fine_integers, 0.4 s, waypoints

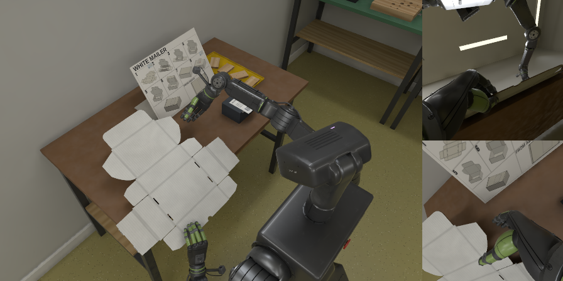R 688 -196 1005, 5 88 -48, 60 -41 -69, 90, tips 15 -6 125, 21 99 125, 4 99 125, -12 100 122, -28 100 105. L 382 73 821, 84 -51 18, 28 11 -95, 0, tips 15 -40 123, 21 -51 125, 1 -52 125, -12 -51 121, -28 -49 109. Base. Camera -44 455 1984, 44 -49 -76, -75 -66 0
68844,-19648,100510,-20054,-6347,-4438,9017,1491,-589,12476,2080,9929,12547,405,9927,12517,-1231,10010,12154,-2761,9969,10474,38231,7337,82064,-5992,14592,-15305,0,1527,-3956,12341,2087,-5141,12476,144,-5201,12471,-1241,-5139,12128,-2772,-4941,10905,0,0,0

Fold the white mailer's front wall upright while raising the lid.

68303,-15191,96966,-18782,-4916,-4342,7999,1496,-228,12486,2074,9245,12568,408,9219,12515,-1228,9299,12151,-2759,9356,10738,38336,7278,81934,-6080,14665,-15328,0,2123,-7869,9975,1889,-2977,11337,543,-3806,11674,-1154,-4579,11857,-2873,-4733,10808,-23,-51,-5
